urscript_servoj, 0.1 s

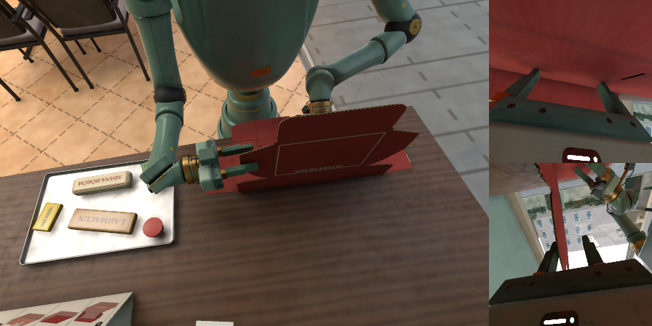R joints 13 6 11 96 133 -115 -41, 431 -131 974, 12 99 -1, -99 12 -6, 44. L joints 37 40 -87 119 7 -82 105, 400 106 818, 74 -17 -65, 22 97 0, 110. Torso joints 357. Base. Camera 729 -217 1482, -49 12 -86, 31 95 -5
servoj([0.2333, 0.1062, 0.1991, 1.6688, 2.3283, -2.0120, -0.7200]) # right
rq_move(154) # right
servoj([0.6405, 0.6916, -1.5106, 2.0755, 0.1278, -1.4300, 1.8406]) # left
rq_move(0) # left
set_torso([0.357])
set_base([0.000, 0.000, 0.0000])

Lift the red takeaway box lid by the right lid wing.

servoj([0.2347, 0.0960, 0.2158, 1.6660, 2.2898, -1.9609, -0.6794]) # right
rq_move(138) # right
servoj([0.6423, 0.6871, -1.5155, 2.0547, 0.1430, -1.4180, 1.8350]) # left
